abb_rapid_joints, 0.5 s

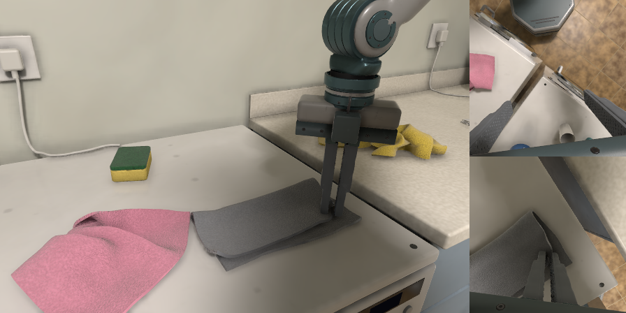R joints 24 105 -67 132 -110 49 126, 264 -535 21, 0 0 -100, -100 -3 0, 10. L joints 100 11 -85 88 -81 97 -102, 593 -36 288, 0 0 -100, 0 100 0, 128. Torso joints 762. Camera 279 -72 307, 27 -86 -42, -95 -30 1
T_ROB_R: MoveAbsJ [23.7,105.4,-67.4,132.0,-110.1,49.2,125.7], vmax, fine, tool0;
T_ROB_R: g_MoveTo 9.5;
T_ROB_L: MoveAbsJ [99.6,10.5,-84.8,87.9,-80.8,97.2,-101.6], vmax, fine, tool0;
T_ROB_L: g_MoveTo 128.0;
Set_torso [761.8];

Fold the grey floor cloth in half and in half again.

T_ROB_R: MoveAbsJ [25.0,109.1,-64.5,133.8,-104.5,50.9,122.7], vmax, fine, tool0;
T_ROB_R: g_MoveTo 4.5;
T_ROB_L: MoveAbsJ [99.6,10.6,-84.8,88.0,-80.8,97.2,-101.5], vmax, fine, tool0;
